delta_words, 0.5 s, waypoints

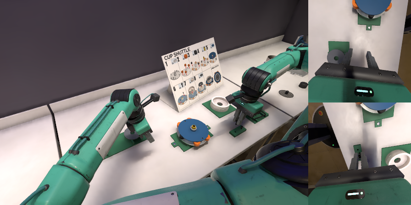R 363 526 515, 0 100 0, -51 0 86, 9. L -21 523 432, 32 94 13, 39 0 -92, 44. Base. Camera 1471, 0 64 77, 100 0 0

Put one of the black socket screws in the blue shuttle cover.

R left 192 up 26 away 30 close 3 L down 1 B500500500
